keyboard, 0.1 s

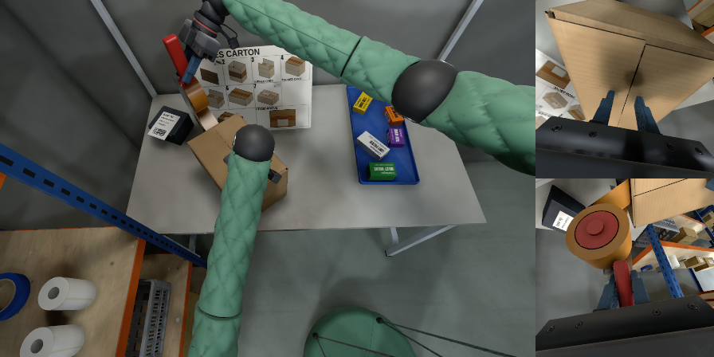R -251 485 550, -58 67 -47, 59 -6 -80, 22. L -107 637 371, -25 90 36, -82 0 -58, 36. Base. Camera 845, -5 90 44, 100 6 0

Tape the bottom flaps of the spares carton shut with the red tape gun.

R> d1 r6 s1 x21 L> x1
